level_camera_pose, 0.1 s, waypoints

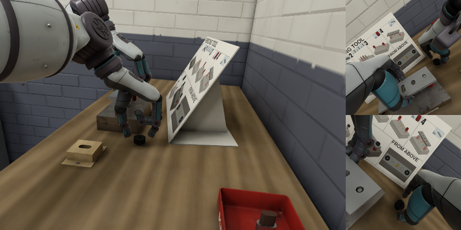R -68 266 563, -1 100 0, 99 1 14, 24, tips 21 27 153, 22 88 155, 9 55 93. L -130 198 730, 1 100 1, -99 0 11, 46, tips 22 -24 153, 30 -90 155, 6 -90 154. Base. Camera 308, 2 36 93, 100 -7 0
R483567391499600500599501514024t500500500i500500500m500500500 L468550433501600501401500511046t500500500i500500500m500500500 B500500500

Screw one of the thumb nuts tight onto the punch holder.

R483568391500600500599500514024 L468550432500600500401500511031t503467491i500522494m500512497
